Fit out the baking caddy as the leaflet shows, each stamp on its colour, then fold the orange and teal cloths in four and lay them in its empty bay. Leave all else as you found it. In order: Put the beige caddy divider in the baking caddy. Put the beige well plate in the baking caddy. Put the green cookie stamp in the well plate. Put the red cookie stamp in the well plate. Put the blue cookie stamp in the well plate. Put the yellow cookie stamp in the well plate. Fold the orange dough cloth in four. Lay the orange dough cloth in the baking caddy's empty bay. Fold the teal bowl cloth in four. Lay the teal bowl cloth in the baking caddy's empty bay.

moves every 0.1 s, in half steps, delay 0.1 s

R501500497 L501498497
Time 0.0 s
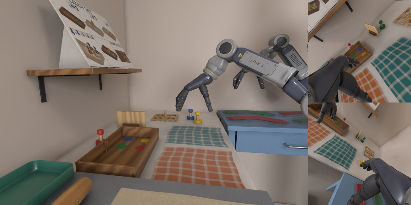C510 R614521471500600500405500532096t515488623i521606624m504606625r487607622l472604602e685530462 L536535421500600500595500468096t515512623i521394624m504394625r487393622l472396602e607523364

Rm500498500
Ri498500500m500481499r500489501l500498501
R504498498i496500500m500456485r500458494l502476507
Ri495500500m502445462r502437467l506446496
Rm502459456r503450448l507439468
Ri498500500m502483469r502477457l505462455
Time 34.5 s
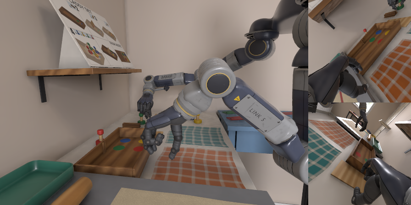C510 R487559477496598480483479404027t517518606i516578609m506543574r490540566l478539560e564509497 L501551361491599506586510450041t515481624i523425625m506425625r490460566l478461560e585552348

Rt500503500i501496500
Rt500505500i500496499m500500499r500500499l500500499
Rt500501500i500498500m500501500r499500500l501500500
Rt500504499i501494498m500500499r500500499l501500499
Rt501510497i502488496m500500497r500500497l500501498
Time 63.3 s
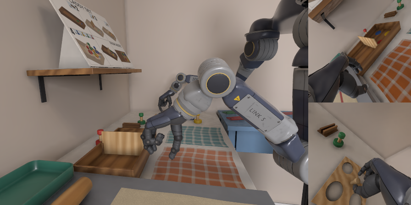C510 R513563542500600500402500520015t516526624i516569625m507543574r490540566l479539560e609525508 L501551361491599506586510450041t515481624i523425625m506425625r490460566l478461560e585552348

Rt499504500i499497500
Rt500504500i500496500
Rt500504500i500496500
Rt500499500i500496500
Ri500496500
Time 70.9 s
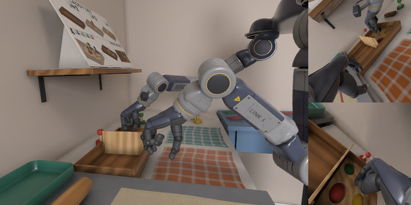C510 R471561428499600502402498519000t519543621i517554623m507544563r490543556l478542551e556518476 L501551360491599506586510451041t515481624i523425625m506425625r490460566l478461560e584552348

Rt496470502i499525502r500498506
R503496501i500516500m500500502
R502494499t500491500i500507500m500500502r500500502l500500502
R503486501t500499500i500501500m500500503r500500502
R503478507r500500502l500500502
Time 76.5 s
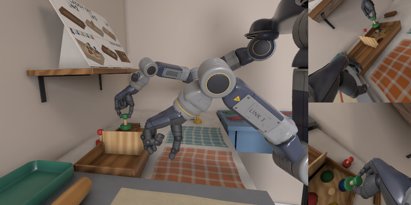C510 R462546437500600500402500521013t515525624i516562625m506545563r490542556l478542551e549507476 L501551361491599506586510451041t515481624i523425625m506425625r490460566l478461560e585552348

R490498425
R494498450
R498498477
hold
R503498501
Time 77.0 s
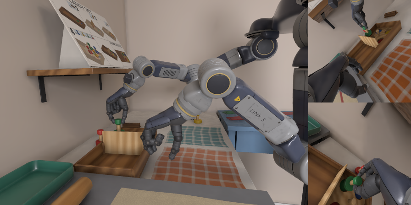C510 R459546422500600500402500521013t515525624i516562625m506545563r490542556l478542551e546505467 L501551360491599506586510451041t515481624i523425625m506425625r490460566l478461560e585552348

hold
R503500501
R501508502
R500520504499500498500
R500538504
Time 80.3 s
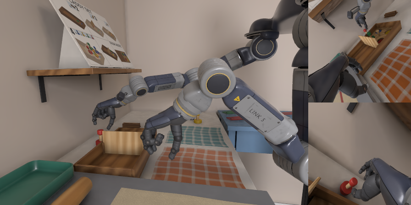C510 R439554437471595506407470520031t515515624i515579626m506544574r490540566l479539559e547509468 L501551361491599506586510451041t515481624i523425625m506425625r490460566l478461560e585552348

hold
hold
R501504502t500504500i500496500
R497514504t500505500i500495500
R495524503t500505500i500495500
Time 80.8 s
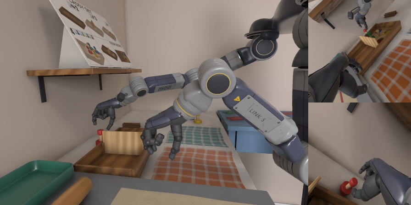C510 R438555437470595507407469520029t515516624i515577626m506544574r490540566l479539559e547510467 L501551361491599506586510451041t515481624i523425625m506425625r490460566l478461560e585552348

R492530502t500504500i500495500
R494524501t500504500i500494500
R496514502t500504500i500495500
Rt500504500i500494500
Rt500504500i500494500
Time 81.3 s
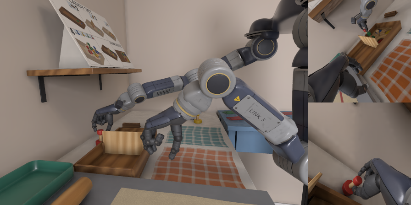C510 R436561437470595507407469520018t515523624i515569626m506544574r490540566l479539559e547510464 L501551361491599506586510451041t515481624i523425625m506425625r490460566l478461560e585552348

Rt500504500i500494500
Rt500501500i500498500
Rt500505499i501494498r500501499
Rt500509498i501490497m500500497r500500497l501500497
R503496501t500512497i501488496
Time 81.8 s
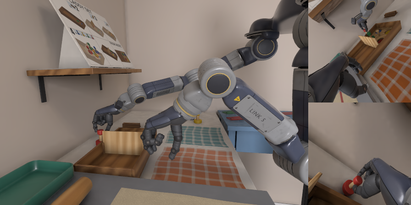C510 R436561437470595507407469520014t515525624i516564625m506544573r490540565l479539559e547510464 L501551361491599506586510451041t515481624i523425625m506425625r490460566l478461560e585552348

R503490501m500500497r500500497
R508470498500500504500t501512497m500500497r500500497l501500497e502494517
R515448495501500511500t501512497i502489497m500500497e507496532
R523426493503500516500m500500497r500500497e510500540
R534416488505500520500m500500497r500501497l500500498e515504540
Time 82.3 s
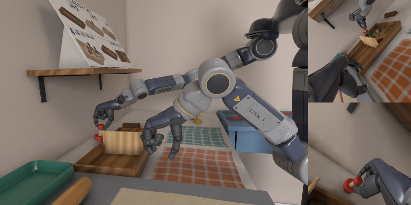C510 R439550437463593508409462519012t515526624i516563625m507544568r490540560l479539555e549510470 L501551361491599506586510450041t515481624i523425625m506425625r490460566l478461560e585552348

R549430481503500516500e517510536
R565452473502500508500m500500497r500501498l500501498e518514529
R579476466e521520521
R588492462500500496500m500500497r500501498e522524514
R594502459498500492500e520526508
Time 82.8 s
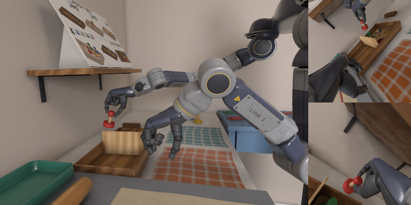C510 R454539430456589509413455519012t515526624i516563625m507544564r490541558l479540552e553513478 L501551361491599506586510451041t515481624i523425625m506425625r490460566l478461560e585552348

R594508459499500489500m500501499r499501499l500501499e517524503
R588518462498500486500e514522498
R579528466497500484500e512522492
R560528473498500486500r500502499l500501499e509518491
R541522483499500489500
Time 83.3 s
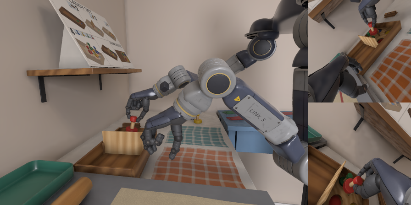C510 R478544419467594507408466520013t515526624i516563625m507545563r490542556l478541551e559521478 L501551361491599506586510450041t515481624i523425625m506425625r490460566l478461560e584552348

R521512492501500493500
hold
R502498499499500498500
hold
R503498501499500498500
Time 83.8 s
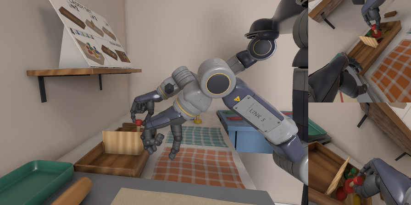C510 R481545418470595506407469520013t515526624i516563625m507545563r490543556l478542550e559522477 L501551361491599506586510450041t515481624i523425625m506425625r490460566l478461560e584552348

R500498500500500491500
R497498499499500485500
R497500499500500482500
R498504501500500482500
R498514501
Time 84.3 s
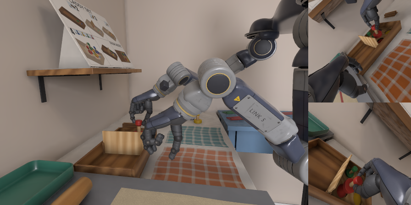C510 R480546418483598506404482520013t515526624i516563625m507545563r490543556l478542550e556519475 L501551361491599506586510451041t515481624i523425625m506425625r490460566l478461560e585552348

R502530499
R503540501
R503542501e510512502
R503536501t502511497
R502526499
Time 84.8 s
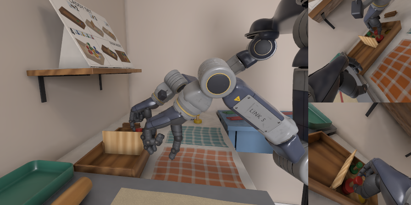C510 R480555418484598506404483520013t515526624i516563625m507545563r490543556l478542550e558522475 L501551361491599506586510450041t515481624i523425625m506425625r490460566l478461560e585552348

R502518499
R503512501
hold
hold
Rt501508498i501492498
R503500501t500503499i500497499
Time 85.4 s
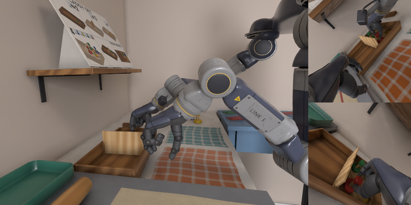C510 R480559418484598506404483520013t516527624i516564625m507545563r490543556l478542550e559523475 L501551361491599506586510451041t515481624i523425625m506425625r490460566l478461560e584552348

Rt500499500i500501500
R502496499t500498500i500502500
R502488499t500497500i500503500
R504480503t500496500i500504500
R511472514499500498500t500490500i500512500m500499505r500498504l500498504
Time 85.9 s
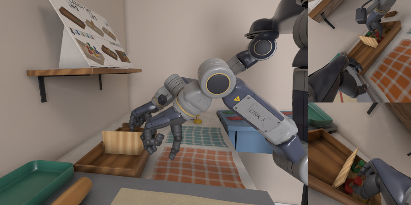C510 R481557418484598506404483520018t516523624i515568625m507545563r490543556l478542550e559523475 L501551361491599506586510450041t515481624i523425625m506425625r490460566l478461560e584552348

R520470533m500500506l500499503
R536480556499500498500t499494500m500500506r500498507l501498506e531506547
R550492576498500496500m500500506r500499504l500499502e552514562
R556496584498500496500r500500504l500500502e568520563
R558498588498500496500m500499504r500500502l500500502e576522557
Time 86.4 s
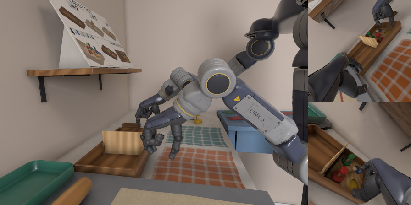C510 R491553434486599505403485520031t515515624i515578625m507544572r490541563l478540556e570526488 L501551361491599506586510450041t515481624i523425625m506425625r490460566l478461560e585552348

R558500588500500496500r500500502e581518552
R557500586500500496500r500500502e583514549
R557500586500500496500l501500502e587510542
R558500588499500494500r500499501e591508536
R558500588e593502531
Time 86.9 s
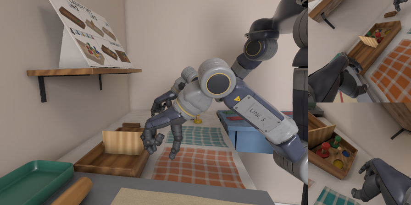C510 R507553458490599504403489520031t515515624i515578625m507544574r490541566l479539559e594530500 L501551361491599506586510450041t515481624i523425625m506425625r490460566l478461560e585552348

R558498588498500496500e593496528
R558498588498500496500e593492522
R558498588500500496500e590486517
R558498588500500496500e587482511
R557500586497500495500e585478506
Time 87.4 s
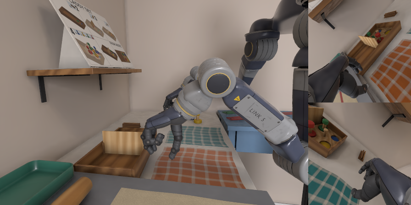C510 R522553483493600503402492520031t515515624i515578625m507544574r490540566l479540559e621527506 L501551361491599506586510450041t515481624i523425625m506425625r490460566l478461560e584552348

R557500586e579474502
R558500588500500496500
R558500588500502496500
R557500586498502496500
R557500586498500496500
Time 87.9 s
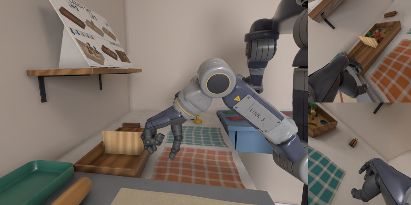C510 R538553507496600501402496521031t515515624i515578625m507544574r490540566l479540559e642521504 L501551361491599506586510450041t515481624i523425625m506425625r490460566l478461560e584552348

R554500585500500496500
R545500571e505542460
R538500557499500498500e476580441
R536502547498500496500e476556458
R532502543e484526481
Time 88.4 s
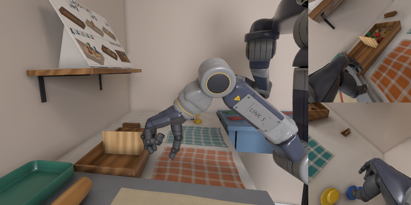C510 R550553526499600500402499521031t515515624i515578625m507544574r490540566l479540559e644529495 L501551361491599506586510451041t515481624i523425625m506425625r490460566l478461560e584552348

R526500536e486518489
R517500521499500498500e488510494
hold
hold
R501498497
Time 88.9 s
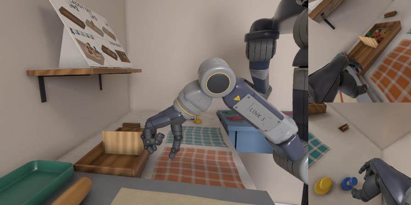C510 R554554531500600500402500521031t515515624i515578625m507544574r490540566l479540559e642531493 L501551361491599506586510450041t515481624i523425625m506425625r490460566l478461560e584552348

hold
hold
hold
R500498496
hold
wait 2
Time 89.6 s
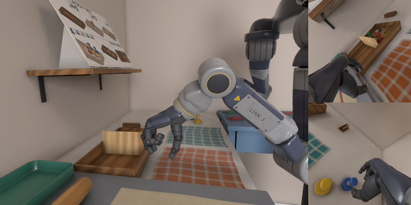C510 R554554531500600500402500521031t515515624i515578625m507544574r490540566l479540559e642532493 L501551361491599506586510450041t515481624i523425625m506425625r490460566l478461560e584552348

R502506499t500505500i500495500
R500516500e488518484
R500526500e480530472
R499532498t500504500i500496500e478532468
R502524499i500496500e481526474
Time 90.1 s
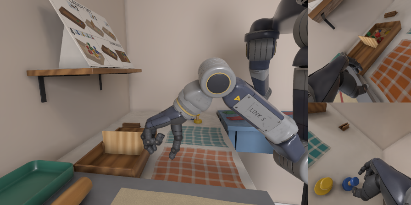C510 R554558531500600500402500521024t515519624i515574625m507544574r490540566l479540559e638537488 L501551361491599506586510450041t515481624i523425625m506425625r490460566l478461560e585552348

R502512499i500496500e486516485
R501504497t500503500i500496500
Ri500496500
Rt500503500i500496500
R502498499t500503500i500496500
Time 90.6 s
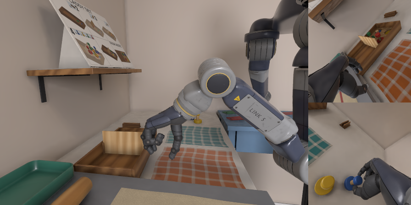C510 R553561531500600500402500521017t515523624i516567625m507544574r490540566l479540559e636539486 L501551361491599506586510450041t515481624i523425625m506425625r490460566l478461560e584552348

Rt500503500i500496500
Rt500503500i500498500
R501494497t500501500i500498499
R497488493t500505499i500494498m500500498r500500499l500500499e488506497
R482476480t500509498i501490497m500500497r500500497l500500497e469514495
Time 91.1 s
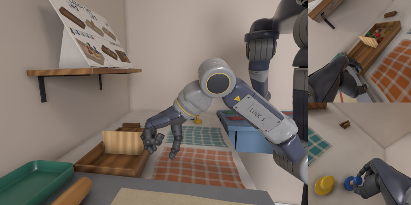C510 R553560531500600500402500521014t515525624i515565625m507544574r490540566l479540559e635539486 L501551361491599506586510450041t515481624i523425625m506425625r490460566l478461560e584552348

R464466462t500511497i501490497m500500497e455518495
R448462443i502490497m500500497r500500497e445516496
R436464431t501511498m500500497r500500497l501501498e449508505
R431466426m500500497l501501498e459496520
R430466429m500500497r500500497l501501498e460488532
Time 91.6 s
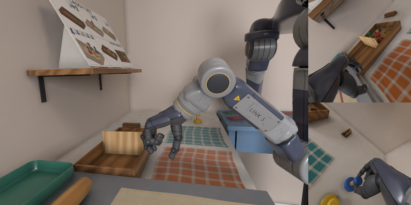C510 R540552518500600500402500521012t515526624i516563625m507544569r490540561l479540556e623542487 L501551361491599506586510451041t515481624i523425625m506425625r490460566l478461560e584552348

R430470427m500500497r500500497l500500498e454484533
R430474427e446484530
R429482426m500500497r500501498l500500498e441484524
R428492424e438484519
R425496423e435482513
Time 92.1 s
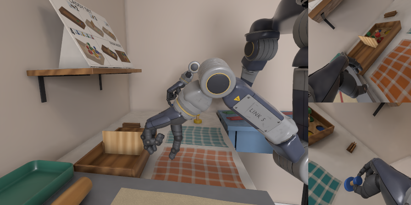C510 R520545498501600500402501521012t515526624i516563625m507544565r490540558l479541553e607537495 L501551361491599505586510450041t515481624i523425625m506425625r490460566l478461560e584552348

R426498425m500501498r499501499l500501499e428482508
R428498424e426480502
R428498424e423478497
R426498425t502511497r500501499e422474491
R426498425e422472484
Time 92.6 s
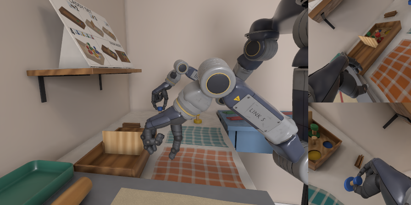C510 R499546477501600500402501521013t515526624i516563625m507545563r490541557l478542551e586531495 L501551361491599505586510451041t515481624i523425625m506425625r490460566l478461560e584552348

R428498424e423470477
R429498426e422468471
R429498426e425466465
R427498426
R427498426
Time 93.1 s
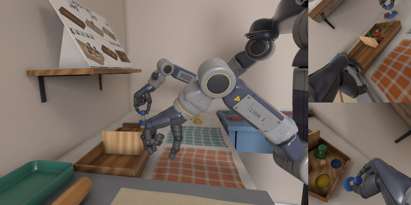C510 R478546456501600500402501521012t516527624i516564625m507545563r490542556l478542551e565522486 L501551361491599506586510451041t515481624i523425625m506425625r490460566l478461560e585552348

R433498430
R450496446
R467496467
R484498485
hold
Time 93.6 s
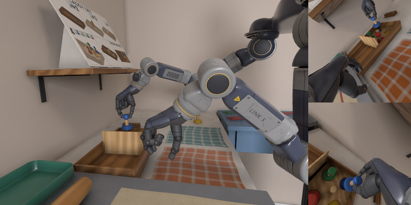C510 R463545441501600500402501521012t516527624i516564625m507545563r490542556l478542551e554515476 L501551361491599506586510451041t515481624i523425625m506425625r490460566l478461560e585552348

hold
hold
hold
hold
hold
R504500503
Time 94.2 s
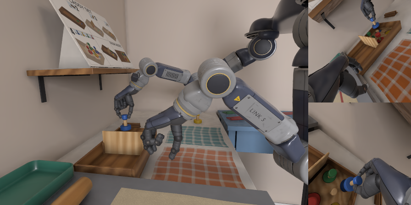C510 R463545441500600500402500521012t516527624i516564625m507545563r490542556l478542551e554515476 L501551361491599506586510451041t515481624i523425625m506425625r490460566l478461560e585552348

hold
hold
hold
R501508502502500504500
R501522502501500506500
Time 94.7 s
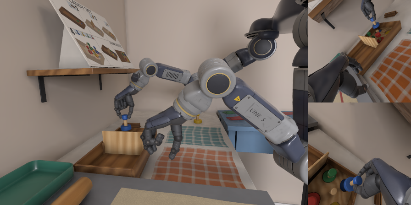C510 R463546442500600500402500521012t516527624i516564625m507545563r490542556l478542551e554515476 L501551361491599506586510451041t515481624i523425625m506425625r490460566l478461560e585552348

R503538501500500504500
R503546501e512516501
R503542501
R501528502
R502520499
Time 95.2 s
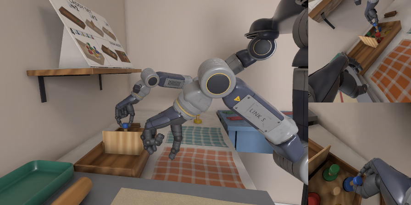C510 R463557442497600500402497521012t516527624i516564625m507545563r490542556l478542551e557520476 L501551361491599506586510451041t515481624i523425625m506425625r490460566l478461560e585552348

R502514499
R502506499
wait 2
Rt500505499i500495499
R503498501t500499500i500499500
Rt500499500i500502500
R503496501t500497500i500503500
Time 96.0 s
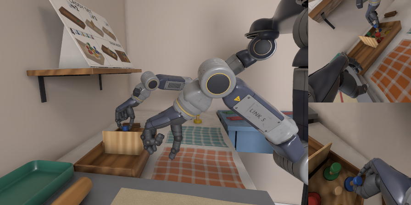C510 R463559442497600500402497521015t516525624i516565625m507545563r490542556l478542551e558521476 L501551361491599506586510451041t515481624i523425625m506425625r490460566l478461560e585552348

R502490499t500497500i500504500
R503480501t500492500i500509500m500499503r500499502l500499501
R512472507t500492500i500511500m500499507l500498504
R527470518m500498507r500499506l500499503
R552480535m499500506r500499504l501499505
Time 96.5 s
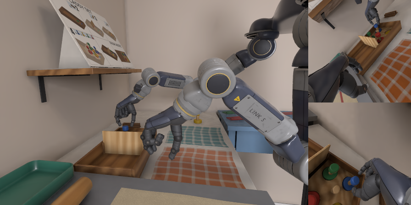C510 R465554444497600500402497521028t515516624i516577625m507543569r490541559l478540554e559521478 L501551361491599506586510451041t515481624i523425625m506425625r490460566l478461560e585552348

R571490550i500502500m499500505e555530545
R581496557r500500502l501499504e566534546
R585498557r500500502l500500502e572536539
R586500559m500500501r500500502l500500502
R586502559r500500502
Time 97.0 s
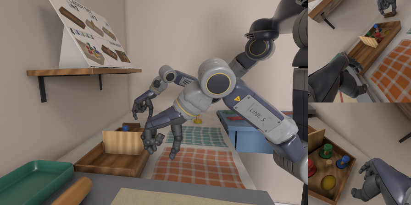C510 R486552459496600500402496521031t515515624i515578625m506543574r490540564l479539559e578531489 L501551361491599506586510450041t515481624i523425625m506425625r490460566l478461560e585552348

R586500559500500496500r500500502
R586500559
R586500559e583528502
R586500559e584526495
R586502559e581524483
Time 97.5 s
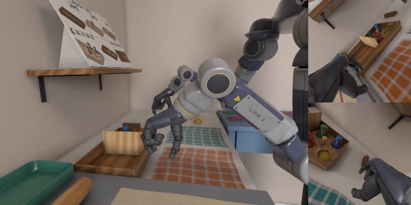C510 R510552475498600500402498521031t515515624i515578625m506543574r490540566l479539560e602540490 L501551361491599506586510450041t515481624i523425625m506425625r490460566l478461560e584552348

R586502559
R583500558
R583500558
R586502559500500496500
R586502559
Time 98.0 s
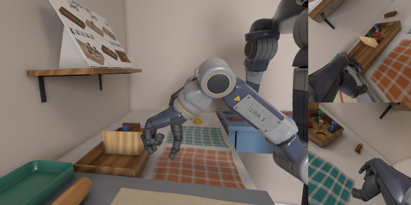C510 R533552492498600500402498521031t515515624i515579625m506543574r490540566l479539560e621547478 L501551361491599506586510450041t515481624i523425625m506425625r490460566l478461560e584552348

R586502559e524516440
R584502559e499520434
R582504556e485516445
R578504551e483508464
R562504541e486502485
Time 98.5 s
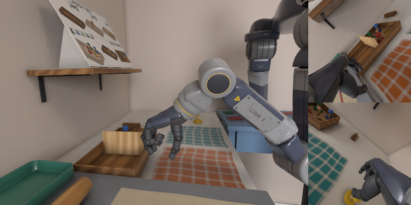C510 R555553507499600500402499521031t515515624i515579625m506543574r490540566l479539560e622551462 L501551361491599506586510451041t515481624i523425625m506425625r490460566l478461560e584552348

R542504527e491500495
R519502513e495500503
R506500504501500497500e497498504
hold
hold
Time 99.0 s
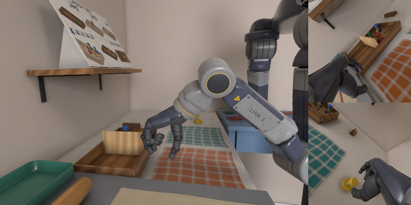C510 R561554511500600500402500521031t515515624i515579625m506543574r490540566l479539560e620551461 L501551361491599506586510451041t515481624i523425625m506425625r490460566l478461560e584552348

hold
R502498499
hold
R501498497
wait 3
R502506499t500505500i500495500
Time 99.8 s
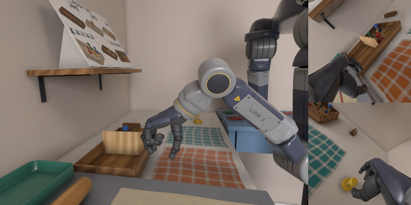C510 R560554511500600500402500521031t515515624i515579625m506543574r490540566l479539560e620551461 L501551361491599506586510450041t515481624i523425625m506425625r490460566l478461560e584552348

R502516499
R502528499e485504469
R500532500t500504500i500496500e481504465
R499524498i499496500e488504475
R502512499500500500500t499503500i499496500e494502487
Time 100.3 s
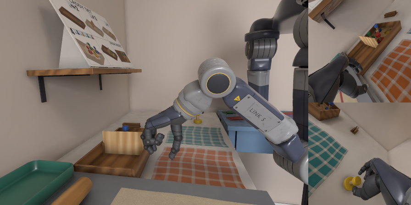C510 R560560511500600500402500521021t516522624i515572625m506543574r490540566l479539560e617552454 L501551361491599506586510450041t515481624i523425625m506425625r490460566l478461560e584552348

Rt500503500i500496500
R502500499t500504500i500496500
Ri500496500
Rt500504500i500496500
Rt500504500i500496500
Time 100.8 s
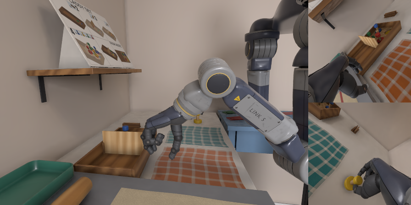C510 R560561511500600500402500521014t515526624i515567625m506543574r490540566l479539560e617552454 L501551361491599506586510450041t515481624i523425625m506425625r490460566l478461560e584552348

Rt499501500i500495500
R499492498t500502499i500497499
R495484494t500506498i501494498m500500498r500500499l500500498
R480472476t501512497i501491497m500500497r500500497
R460464457i501490497m500500497l501500497
R444460443m500500497r500500497
